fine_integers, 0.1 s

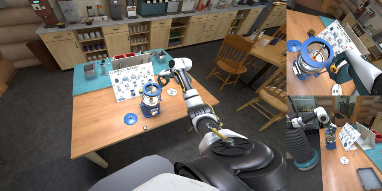R 554 -428 290, -1 -1 -100, 89 45 -1, 18, tips 16 30 124, 24 64 125, 7 63 124, -10 42 56, -22 42 51. Base. Head -25 48. Camera 63 -40 839, 61 -28 -75, -42 -91 0
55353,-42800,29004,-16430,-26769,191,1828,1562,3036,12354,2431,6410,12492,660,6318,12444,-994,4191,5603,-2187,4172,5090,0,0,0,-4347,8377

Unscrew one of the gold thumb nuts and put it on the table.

55362,-42744,29090,-10892,-29460,43,327,1656,4778,11777,2263,5503,12288,603,5482,12148,-1044,4144,5662,-2151,4174,5076,0,-13,-2,-4321,8389
